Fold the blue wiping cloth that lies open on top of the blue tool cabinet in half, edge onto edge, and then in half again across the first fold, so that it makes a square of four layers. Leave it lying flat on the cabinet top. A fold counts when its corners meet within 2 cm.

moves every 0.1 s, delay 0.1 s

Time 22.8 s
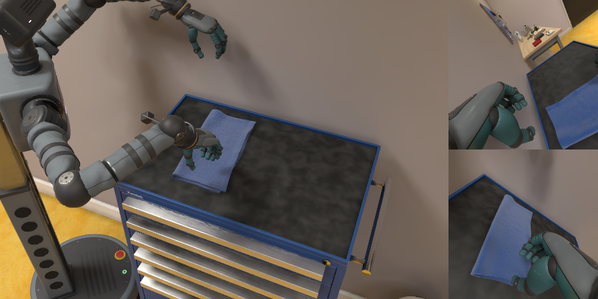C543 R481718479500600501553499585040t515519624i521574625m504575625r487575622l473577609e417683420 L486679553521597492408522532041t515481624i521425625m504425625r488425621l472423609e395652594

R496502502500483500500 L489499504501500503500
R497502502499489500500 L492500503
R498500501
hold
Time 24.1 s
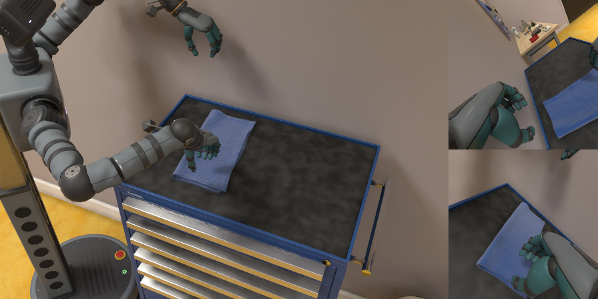C543 R480720480500600500532500595040t515520624i521574625m504575625r487575622l473577609e420681421 L482679555517598494407518533041t515481624i521425625m504425625r488425621l472423609e393651595

R505524499502499499500t500502500i500498500r500498500l500499500
R503521500502499499500t500504499i500497499m500499500r500499500l500499500
R501517500t499498500i500499500m500498500
R499515500
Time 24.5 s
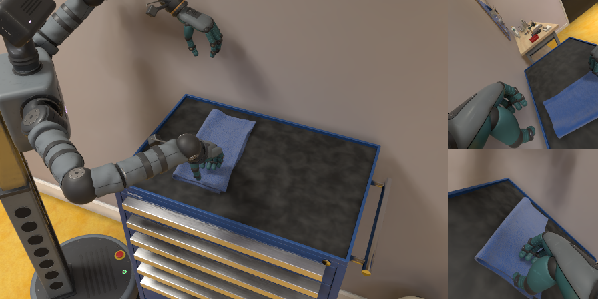C543 R483730479501600503532497595031t515525624i521570625m504572625r487571622l473574609e420683422 L483679555517598494407518533041t515481624i521425625m504425625r488425621l472423609e393651595

R498512500
R498509501
R498505501i500501500
hold
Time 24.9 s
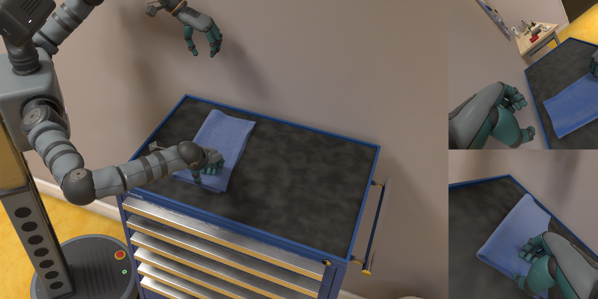C543 R483735479501600504532496595031t515524624i521569625m504570625r487571622l473573609e420684422 L482679555517598494407518533041t515481624i521425625m504425625r488425621l472423609e393651595

hold
Rt500501501i500498501m500498501r500497500l500497500
Rt500503500i500496500m500496500r500495500l500495500
Rt500504500i500495500m500496500r500495500l500495500
Rt500505500i500494500m500495500r500495500l500495500
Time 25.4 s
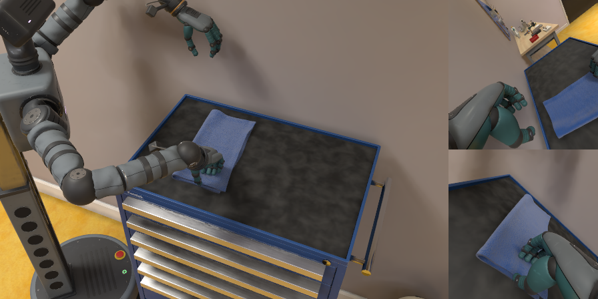C543 R483735480501600504532496595029t515524624i521568626m504569625r487568622l472570609e421684422 L482679555517598494407518533041t515481624i521425625m504425625r488425621l472423609e394651595

Ri500495500m500496500r500495500l500495500
Rt500504500i500494500m500496500r500495500l500495500
Rt500504500i500494500m500496500r500495500l500495500
Rt500504500i500494500m500496501r500495500l500495500
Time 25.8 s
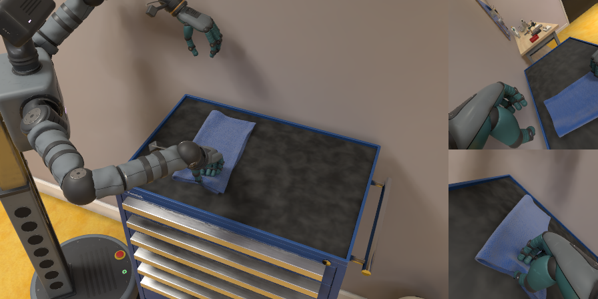C543 R483735480502600504532496595019t515529624i521562626m504564625r487562622l472564609e421684422 L482679555517598494407518532041t515481624i521425625m504425625r488425621l472423609e394651595

Rt500504500i500493499m500496500r500495500l500495500
Rt500505500i500493499m500495500r500494500l500495500
Rt500506500i500493500m500495500r500494500l500495500
Rt500507500m500495501r500494500l500495500
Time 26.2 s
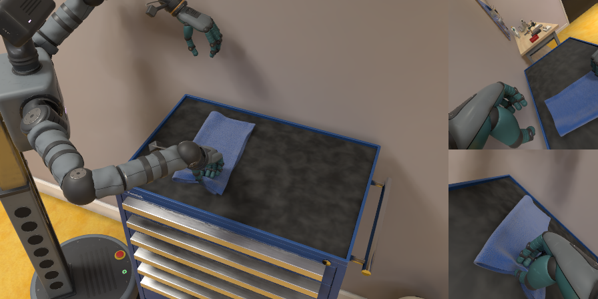C543 R483734480502600504532496595010t515532625i521556626m504558625r487556622l472557609e421684422 L482679555517598494407518533041t515481624i521425625m504425625r488425621l472423609e394651595

Rt500504499i500499499m500495500r500494500l500494500
Rt500503499i500500499m500494500r500495500l500495500
Ri500501499m500493499
Rt501506499i500499499m500498499
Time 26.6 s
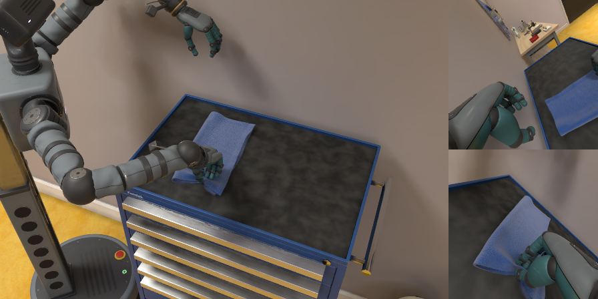C543 R483734480502600504532496595007t514532625i521553626m504554626r487549622l472550609e421684422 L482679555517598494407518533041t515481624i521425625m504425625r488425621l472423609e394651595

Rt502522493i499487495m501495497
Rt504537484i498480491m501491495
Rt507546475i498475487m501488493
hold
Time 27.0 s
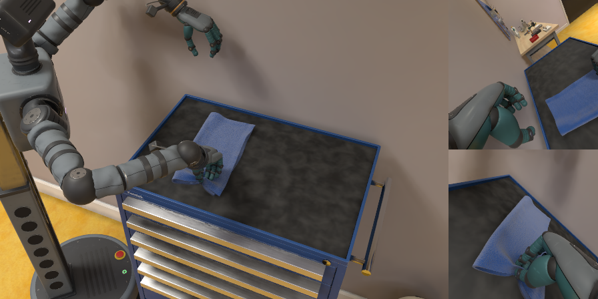C543 R483734480502600504532496595003t514534625i521550626m504552626r487547622l472549609e421684422 L482679555517598494407518533041t515481624i521425625m504425625r488425621l472423609e394651595

Rt506543476
Rm502489494
hold
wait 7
R498496501
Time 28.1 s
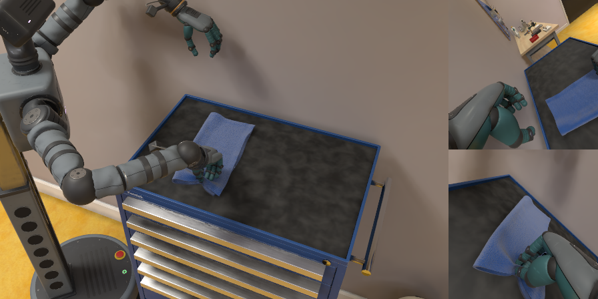C543 R483734480501600504532496595000t515536625i521552626m503551625r487547622l472549609e421684422 L482679555517598494407518533041t515481624i521425625m504425625r488425621l472423609e394651595

R499487503
R501479507
R501473511
R502470515499499500500e512484511
